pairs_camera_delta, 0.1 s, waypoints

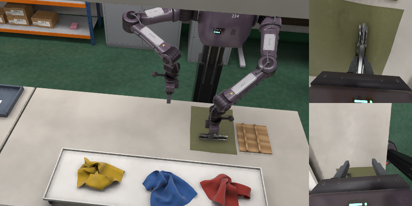R 81 -37 1604, -3 70 72, 9 -71 69, 70. L 318 183 1642, -3 69 72, -6 72 -69, 18. Base. Camera 2130, 3 -69 -72

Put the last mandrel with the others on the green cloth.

R: position x=+0 y=+0 z=+0 rotation rx=+0.1 ry=+0.1 rz=+0.2 grip=+1 | L: position x=+0 y=+0 z=+0 rotation rx=-0.3 ry=-0.2 rz=-0.2 grip=+6 | base forward=+0 left=+1 turn_left=+0.0
